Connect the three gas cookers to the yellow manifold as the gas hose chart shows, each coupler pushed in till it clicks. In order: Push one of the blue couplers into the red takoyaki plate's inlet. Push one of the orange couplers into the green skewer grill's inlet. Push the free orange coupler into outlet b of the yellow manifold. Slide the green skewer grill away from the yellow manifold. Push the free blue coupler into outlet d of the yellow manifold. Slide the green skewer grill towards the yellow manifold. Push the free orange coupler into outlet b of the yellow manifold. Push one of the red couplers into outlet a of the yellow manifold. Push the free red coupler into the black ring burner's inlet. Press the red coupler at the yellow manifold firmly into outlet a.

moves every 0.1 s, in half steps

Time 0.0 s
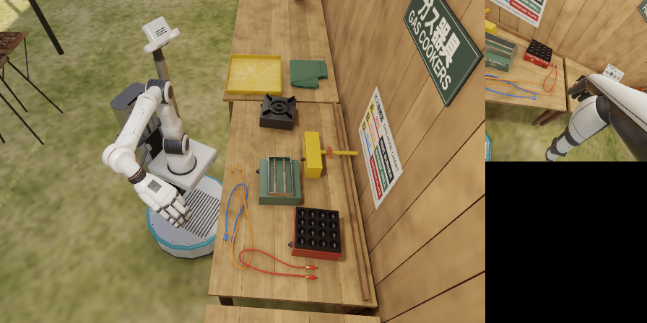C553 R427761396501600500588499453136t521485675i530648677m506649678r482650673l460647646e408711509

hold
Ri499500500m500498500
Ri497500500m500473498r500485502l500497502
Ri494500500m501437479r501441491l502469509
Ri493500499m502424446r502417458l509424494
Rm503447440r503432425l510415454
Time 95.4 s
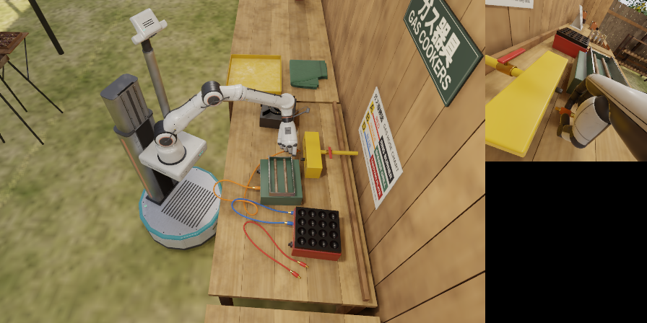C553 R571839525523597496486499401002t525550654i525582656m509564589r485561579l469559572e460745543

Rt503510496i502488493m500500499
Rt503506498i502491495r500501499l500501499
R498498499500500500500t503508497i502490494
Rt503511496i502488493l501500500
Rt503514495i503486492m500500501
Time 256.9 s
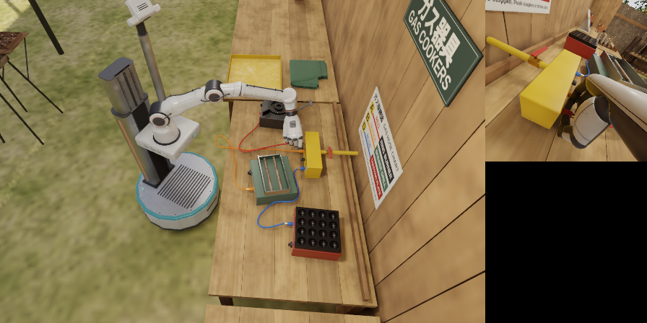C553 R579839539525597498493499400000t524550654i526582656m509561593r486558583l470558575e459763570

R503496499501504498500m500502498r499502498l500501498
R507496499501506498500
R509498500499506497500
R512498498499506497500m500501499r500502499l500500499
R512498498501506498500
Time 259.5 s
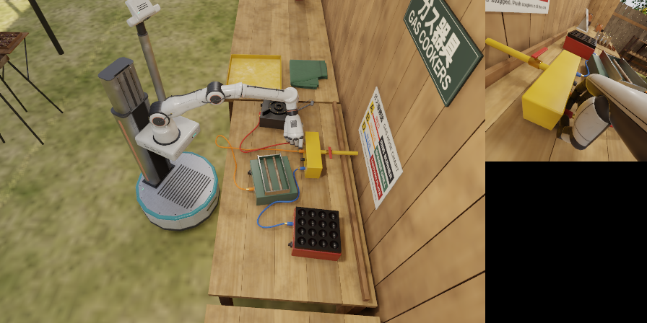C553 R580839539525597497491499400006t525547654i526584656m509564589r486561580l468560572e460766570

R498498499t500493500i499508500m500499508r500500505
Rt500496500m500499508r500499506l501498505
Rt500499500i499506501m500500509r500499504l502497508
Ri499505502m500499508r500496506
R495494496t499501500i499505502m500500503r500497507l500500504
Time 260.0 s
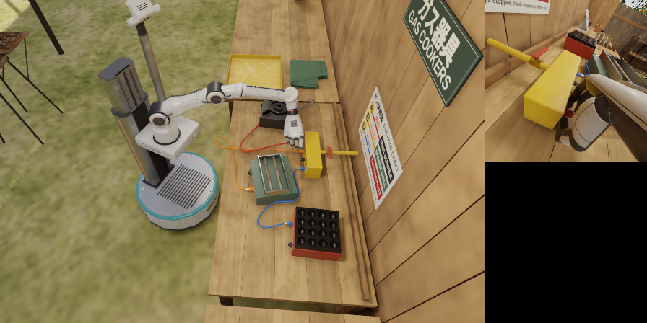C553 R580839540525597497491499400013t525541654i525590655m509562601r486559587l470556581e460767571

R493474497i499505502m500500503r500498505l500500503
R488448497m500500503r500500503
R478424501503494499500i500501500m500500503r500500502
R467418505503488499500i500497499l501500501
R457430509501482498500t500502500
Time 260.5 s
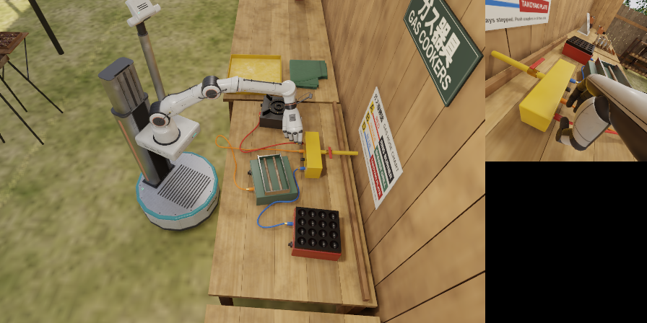C553 R576825540526597499496500400015t524542654i524594657m509562605r486557594l469556584e454754570

R450448515500476500500t500501501
R444456519501472498500t500501500i500498499
R437452519501470498500t500499500i500499500
R430448520501466498500t500500499i500498499
R428450525501464498500t501504498i501495498m500500496r500501496l500500497
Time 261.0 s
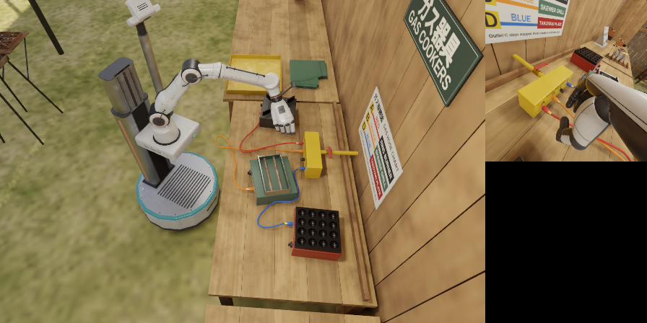C553 R561811545527596506524499403012t524543654i524591656m509562605r486557594l470556584e431728569

R425456533501466498500t501500500i500499500m499500500r500501500l500500501
R426464540500466500500t500502500i500498500m500500499r500500499l501500500
R426470544502464501500t500498501i500502501m500500503r500500502l500500502
R426474549501466503500i500501501
R426476550501466503500t500498501r500500501
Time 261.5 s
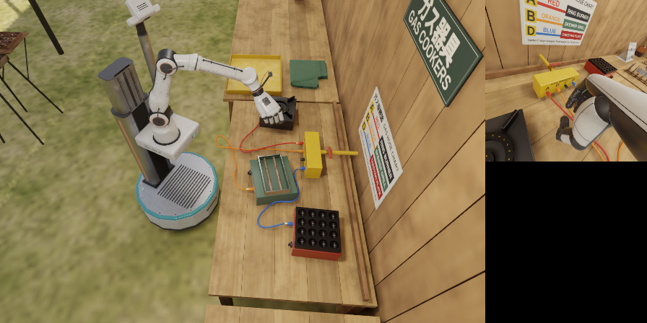C553 R541802557525596515555498416011t525544654i525590656m509562605r486557593l469556584e404715568

R425480552502464501500
R429486552502464501500
R438488547502464501500
R446492544504462502500
R456500540504464502500
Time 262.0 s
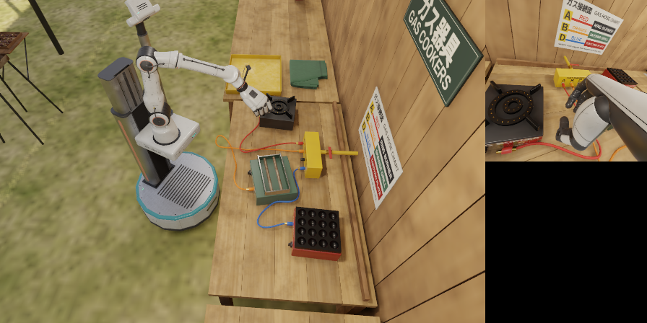C553 R523799572519596522580498440012t525543655i525590657m509562606r486557594l469556585e383711567

R465506539504464502500
R471510537504464502500
R473512536504464502500
R474512535504466500500
R476512531504468500500
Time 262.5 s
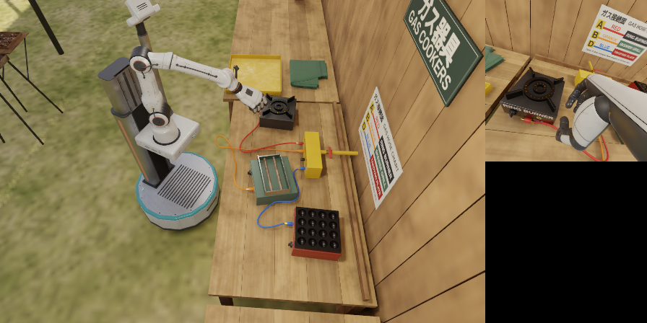C553 R515802583510595528595498470012t525543655i525590657m509562606r486557594l469556585e377710567

R478510530504470500500
R483508525504474500500
R487504520504478502500
R492502514504484502500
hold
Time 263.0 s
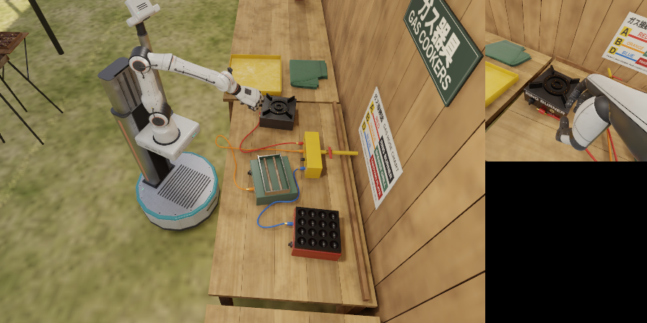C553 R510804590503595531600499493012t525543655i525590657m509562606r486557594l469556585e377710567

hold
hold
hold
hold
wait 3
R498500499 B497499500
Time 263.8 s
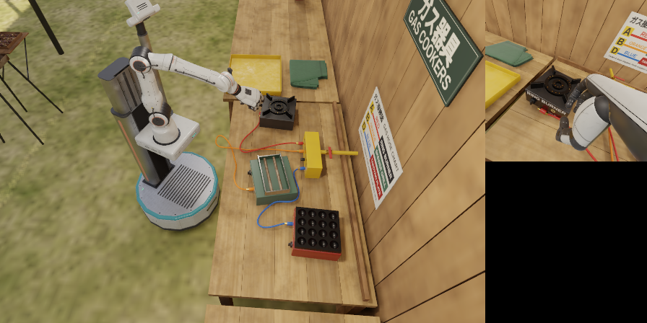C553 R510804590503595532600499493012t525543655i525590657m509562606r486557594l469556585e377710567

B487497500
B473494500
B459492500
B451490500
B450490500
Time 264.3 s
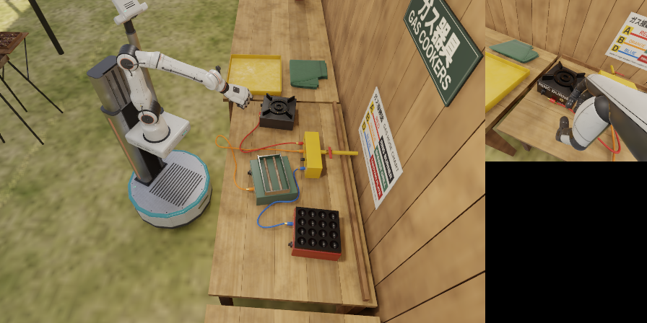C553 R490804596503595532600499493012t525543655i525590657m509562606r486557594l469556585e360710571

B457491500
B467493500
B483497500
hold
hold
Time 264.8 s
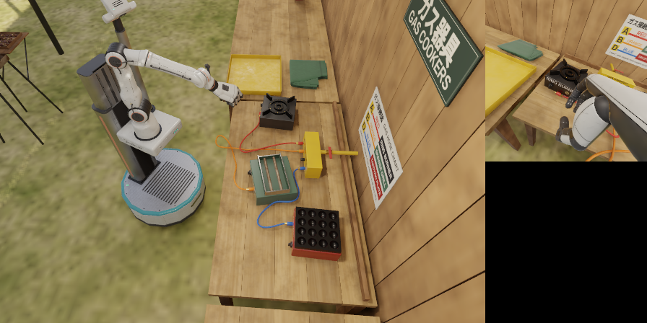C553 R479804599503595532600499493012t525543655i525590657m509562606r486557594l469556585e346710576

hold
hold
R500500496
R514512482498506504500
R531526468498514510500
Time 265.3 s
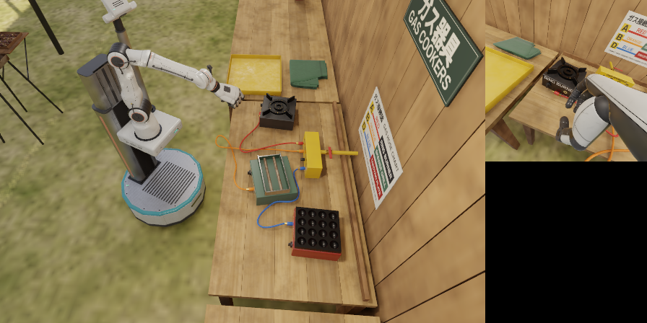C553 R482806596502595531599501490012t525543655i525590657m509562606r486557594l469556585e349710576

R543538456497518512500
R550544445496522514500
R554546441495524515500
R558550436495526517500
R560552437493526517500
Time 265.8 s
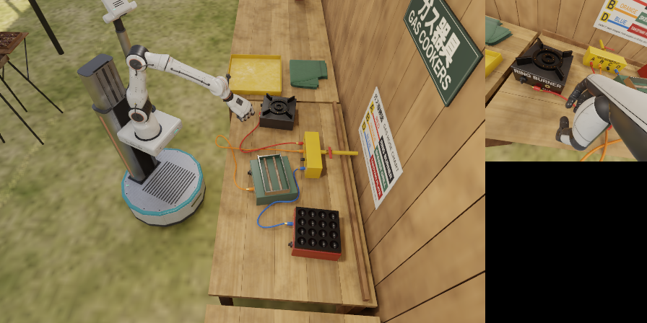C553 R496820581493595529594517469012t525543655i525590657m509562606r486557594l469556585e370714575

R559548439494526515500
R553544443494524513500
R544540449493520510500
R535532459494516508500
R526522470495512507500
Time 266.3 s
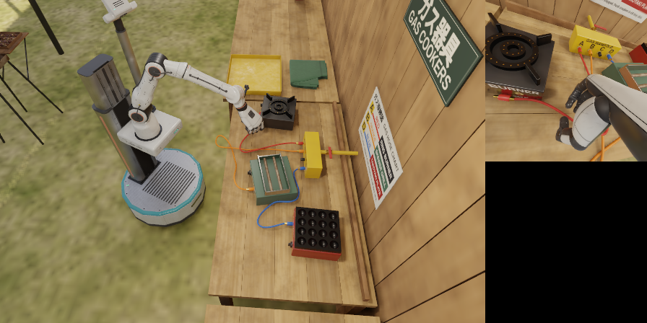C553 R509831567486595528583527451012t525543655i525590657m509562606r486557594l469556585e391722572

R513510484497506503500
hold
hold
hold
R505506518498498499500t500501500
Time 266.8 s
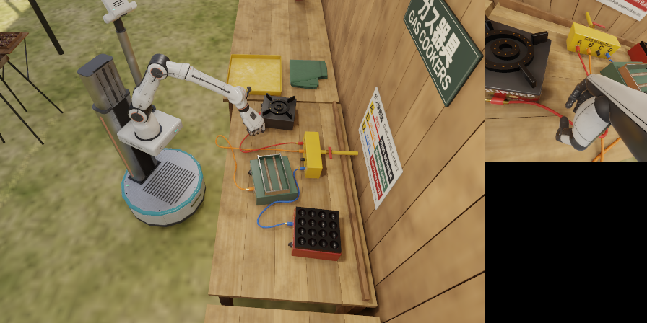C553 R511832566486595527582527450012t525543655i525590657m509562606r486557594l469556585e394724571

R513516534498496499500t500502500i500497500
R518524543500494500500t500503499i500497499m500500499r500500499l501500499
R518524538501494498500t500502500i500498500m499500500r500499500l501500500
R513526525t500502499i500498499m500500499r500500499l501500500
R506526511501498498500t499500500i500499500m500500501r500500501
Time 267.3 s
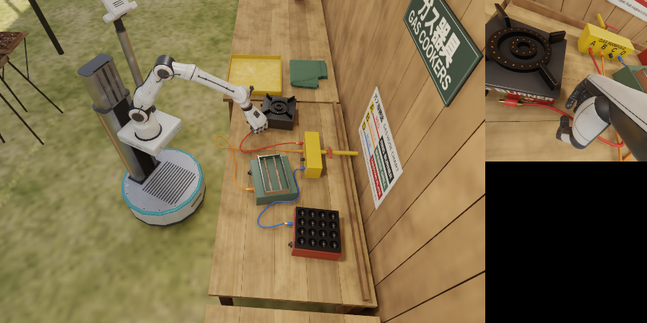C553 R515840576485595525584526453007t525546654i525588656m509562605r486557593l470556584e400728574

R501526503
R498522499m500500501
R496516498
R496514498
hold
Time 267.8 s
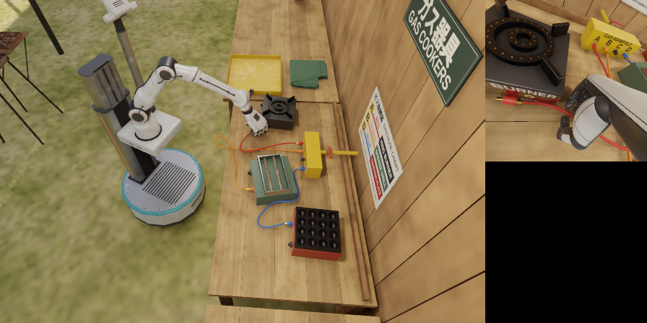C553 R516845576485595526585526454008t524546654i525587656m509562606r486557594l470556584e402729574

hold
Ri500501500
Rt500503500i500497500
Rt500505500i500495500
hold
Rt501503500i501495500
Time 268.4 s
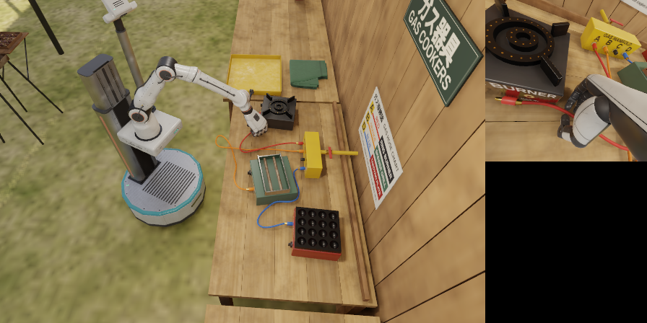C553 R516845576485595526585526454001t524550654i525583657m509562606r486557594l470556584e402729574

Rt501502500i501495500
Rt500503500i500495500
Rt500503500i500495500
Rt500504500i501495500
Rt500505499i501494499
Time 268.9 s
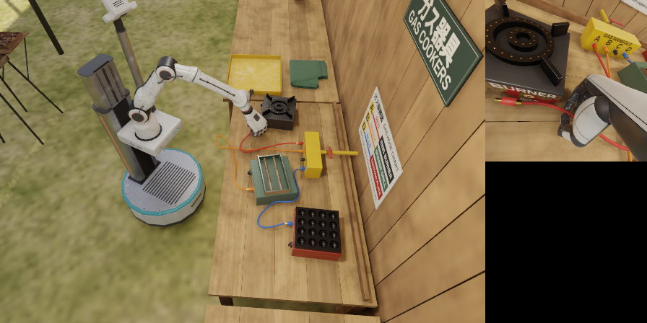C553 R516845576485595526585526454000t524552656i526579658m509562606r486557594l470556584e402729574

Rt501504498i501495497r500500499
Rt501512494i502488493m500500496r500501496l500500497
Rt502518490i503482489m500499495r500500496l500500496
Rt503520489i504481488r500500496l501500496
Rt502520490m500500495r500500496l501501496
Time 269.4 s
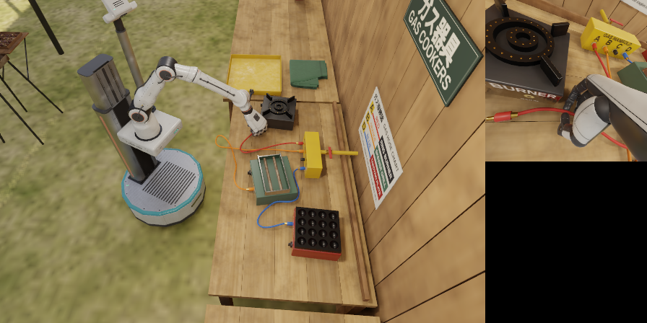C553 R516845576485595526585526453000t525553654i527577657m509561601r486557589l470556580e402729574

Rm500500495r500500496
Ri504482490m500500496r500501496l500501497
Rm500500496r499501496l500501497
R494498499m500500496r499501496l500501497
R473494497500496500500m500500496r499501496l500501497
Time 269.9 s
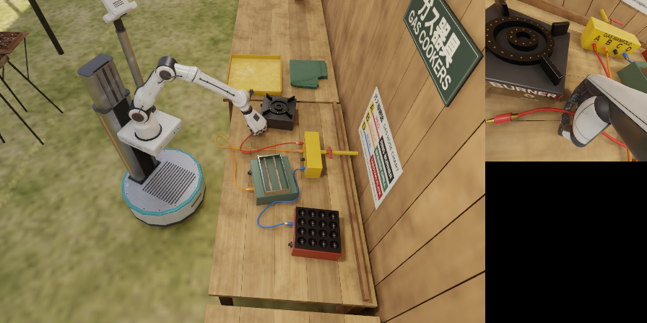C553 R515845576485595526585526454000t524553654i526577657m509561593r486558583l469558575e402729574

R451488496500494500500m500501497l500501497
R439488495500494500500m500501497r500502498
R438494497500492500500m500502498r500502498
R441500496500492500500m500502498
R444502498501494503500r500502499
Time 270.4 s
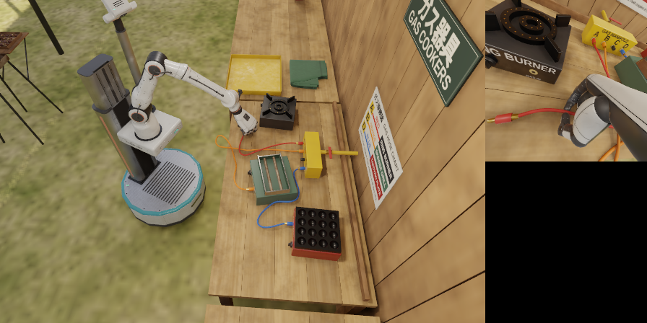C553 R499844575484596524588525459000t524553654i526577657m509564589r486560580l469559572e391722574

R446506498501496503500
R456508501502496501500
R474504500t502514493i503488492m500500503r500499502l501499502
R490500498t501504497i501498497m500499510r500496508l501498504
R496500500499500502500t500497500i499506500m500496512r500497512l501497509
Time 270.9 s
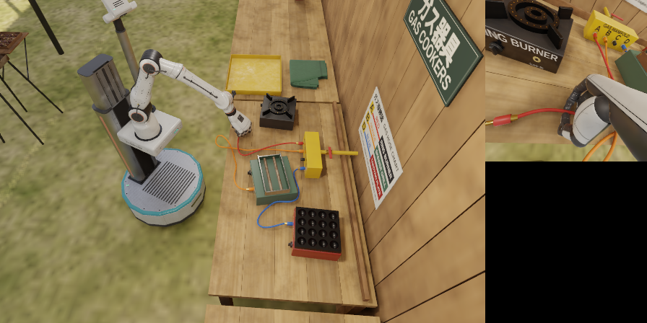C553 R492846575483595524588526461000t525553654i527578656m509563596r486558585l469557576e385719573

Rt499496501i498507501m499498511r500498510l500498506
Rt499496501i498506501m500498505r500499506
Rt500498501i499505501m500500503r500500503l500500502
Rm500501502l501500502
Rt501498500i499505501l501500503
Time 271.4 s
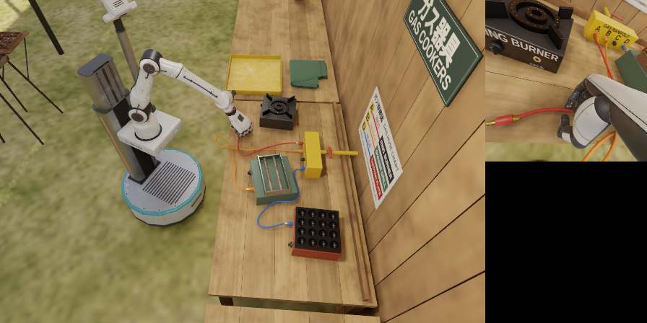C553 R492845575483596524588526461003t524549655i525585656m509561604r486557594l470556582e385719574

Rt500495500i498509501
Rt500495500i498509500m500501501l500500502
Ri499508500
hold
Ri499504501
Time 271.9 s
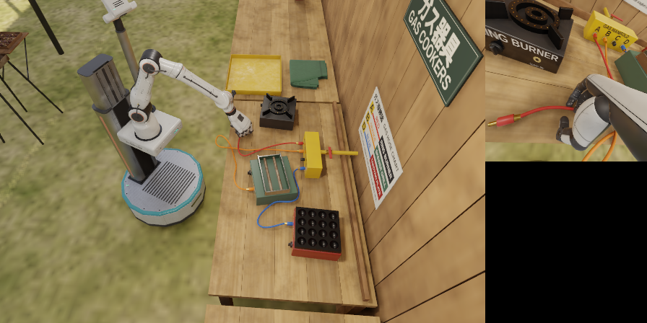C553 R492845575483596524589526461012t524544655i525592655m509562606r486558594l470556585e385719574

R498498499502498501500
R499482502503492499500i499502502
R500464504506486496500
R501450507508480492500i500497500
R503450512508476492500i501495499
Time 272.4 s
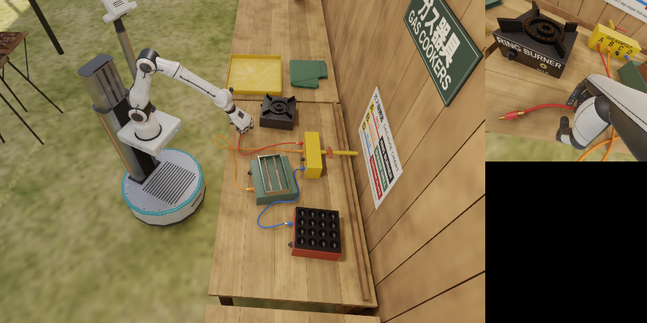C553 R492839576483595525593524471013t524544655i524594658m509562606r486558594l470556585e382717573

R507460525508472492500i501495499
R513472536508470491500i501496499
R516480544511472490500i500497499
R517488547510474491500
R517492542508476492500i500498499
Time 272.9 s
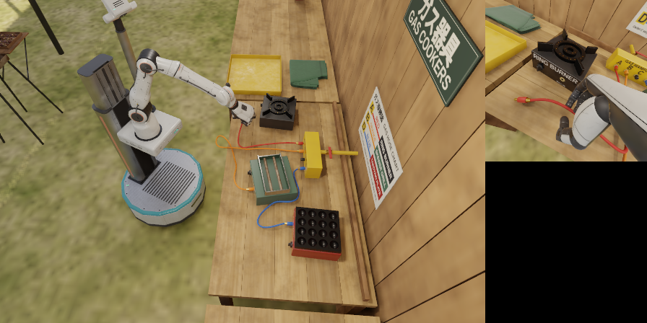C553 R496832587483595527598518499011t524544655i525589657m509562606r486558594l470556585e382718573

R517492536508478492500
R512492527508482492500
R509492519507486494500
R504494511
Ri500499500
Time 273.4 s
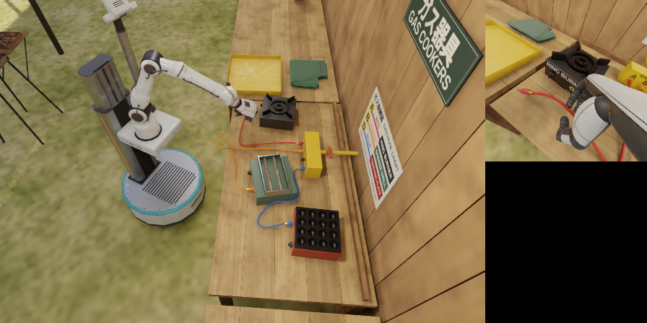C553 R500831594483594529598513515010t524544655i525589656m509562606r486558594l470556585e386719573

hold
R496498498
Ri500500499
hold
hold
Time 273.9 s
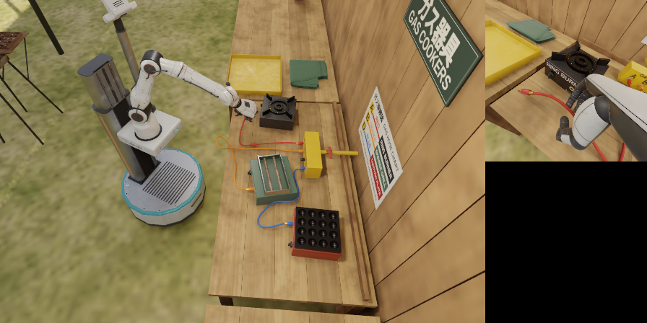C553 R500831594484594529598513515011t524544655i525590656m509562606r486558594l470556585e386719573

hold
hold
hold
hold
hold
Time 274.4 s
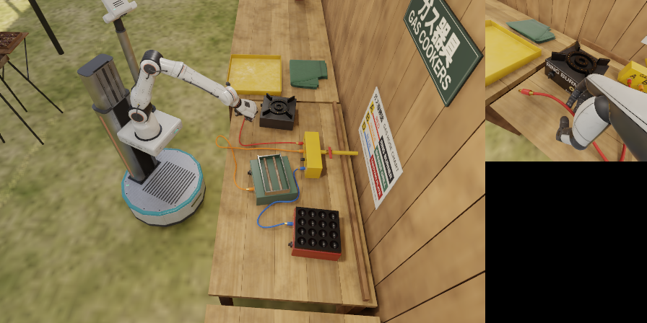C553 R500831594484594529598512515011t524544655i525590656m509562606r486558594l470556585e386719573

hold
R488516488503504497500i500500501
R477534477504508495500
R472546470505510493500
R475546472505512493500
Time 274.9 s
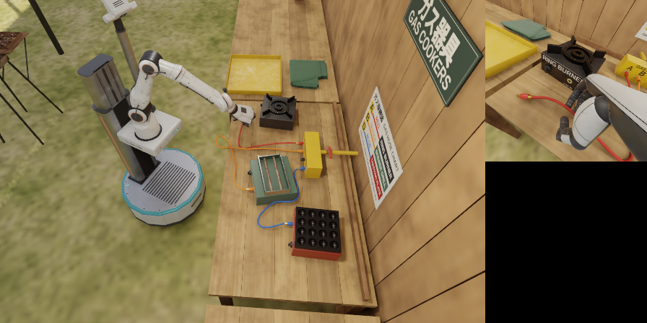C553 R496839589489594533599509509011t524544655i525590657m509562606r486558594l470556585e385719571

R476544474504510495500i500499499
R482536481502508494500t500497500i499501499
R492520488t500493500i499507499
R502504494t500498500i499503499
R512496497t500494500i499507499
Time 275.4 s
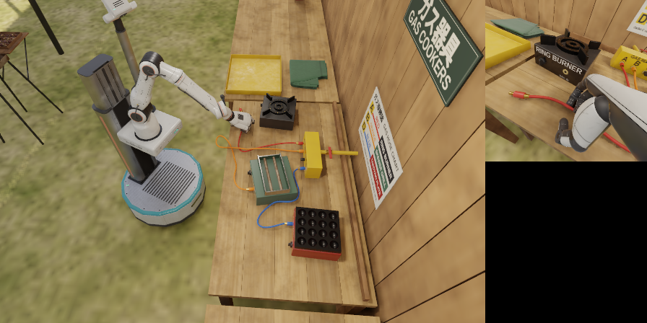C553 R495845586493593535600506504018t524539655i524595656m509562606r486558594l470556585e386720570

R516492498t498491503i498509503
R511474500t497490506i498509506
R499456502t500499499i500499500
R495444511501498498500t500499499i500499499
R499444523501492498500t501502496i501498496
